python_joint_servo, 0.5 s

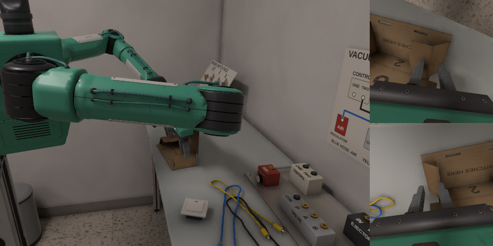R joints 85 31 -103 112 -109 77 -90, 516 -80 59, 15 0 -99, 8 100 1, 29. L joints 96 39 -118 114 77 -50 75, 532 115 57, 16 -24 -96, 8 97 -23, 30. Torso joints 684. Base. Camera 117 -922 541, 40 84 -36, 91 -42 1
right.servo_j([1.483, 0.532, -1.791, 1.963, -1.898, 1.343, -1.564])
right.gripper.move(0.029)
left.servo_j([1.677, 0.676, -2.057, 1.991, 1.350, -0.880, 1.316])
left.gripper.move(0.030)
torso.move(0.684)
base.move(0.000, 0.000, 0.000)

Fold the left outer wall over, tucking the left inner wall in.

right.servo_j([1.476, 0.524, -1.801, 1.953, -1.909, 1.343, -1.560])
left.servo_j([1.719, 0.525, -2.111, 1.960, 1.311, -1.054, 1.425])
left.gripper.move(0.025)
torso.move(0.682)
base.move(0.000, 0.000, 0.001)
